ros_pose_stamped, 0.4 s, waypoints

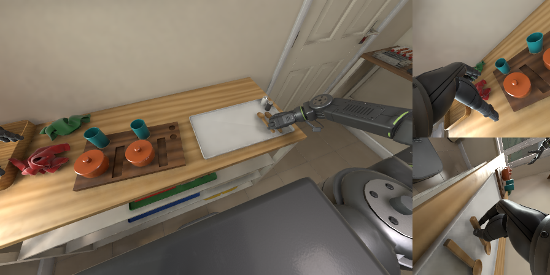R 402 -457 896, 47 -1 -88, 1 100 0, 1, tips 12 29 104, 13 50 106, 6 37 55, -8 35 49, -18 34 45. L 432 369 1111, 0 0 -100, -100 0 0, 81, tips 13 10 103, 18 -89 104, 3 -90 105, -11 -90 102, -24 -88 86. Base. Head -20 55. Camera 120 -25 1405, 54 -20 -82, -34 -94 0
right_pose: {position: {x: 0.4018, y: -0.4571, z: 0.8964}, orientation: {x: 0.006, y: 0.970, z: -0.001, w: 0.241}}
right_gripper: {position: 0.0011}
right_thumb: {thumb_x: 0.0124, thumb_y: 0.0295, thumb_z: 0.1044}
right_index: {index_x: 0.0130, index_y: 0.0497, index_z: 0.1061}
right_middle: {middle_x: 0.0055, middle_y: 0.0367, middle_z: 0.0545}
right_ring: {ring_x: -0.0081, ring_y: 0.0347, ring_z: 0.0490}
right_little: {little_x: -0.0178, little_y: 0.0339, little_z: 0.0446}
left_pose: {position: {x: 0.4316, y: 0.3695, z: 1.1106}, orientation: {x: 0.707, y: -0.707, z: -0.001, w: 0.001}}
left_gripper: {position: 0.0806}
left_thumb: {thumb_x: 0.0126, thumb_y: 0.0104, thumb_z: 0.1033}
left_index: {index_x: 0.0177, index_y: -0.0891, index_z: 0.1042}
left_middle: {middle_x: 0.0033, middle_y: -0.0895, middle_z: 0.1052}
left_ring: {ring_x: -0.0106, ring_y: -0.0901, ring_z: 0.1021}
left_little: {little_x: -0.0236, little_y: -0.0879, little_z: 0.0857}
base: {forward: 0.0000, left: 0.0000, turn_left: 0.000}
head: {pan: -0.350, tilt: 0.961}

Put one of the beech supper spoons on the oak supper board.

right_pose: {position: {x: 0.3920, y: -0.4164, z: 0.9391}, orientation: {x: 0.006, y: 0.971, z: -0.001, w: 0.241}}
right_gripper: {position: 0.0004}
right_thumb: {thumb_x: 0.0135, thumb_y: 0.0371, thumb_z: 0.1023}
right_index: {index_x: 0.0143, index_y: 0.0407, index_z: 0.1029}
right_middle: {middle_x: 0.0054, middle_y: 0.0366, middle_z: 0.0552}
right_ring: {ring_x: -0.0081, ring_y: 0.0348, ring_z: 0.0487}
right_little: {little_x: -0.0176, little_y: 0.0340, little_z: 0.0448}
left_pose: {position: {x: 0.4316, y: 0.3693, z: 1.1106}, orientation: {x: 0.707, y: -0.707, z: 0.000, w: 0.001}}
base: {forward: -0.0001, left: 0.0002, turn_left: 0.000}
head: {pan: -0.347, tilt: 0.961}
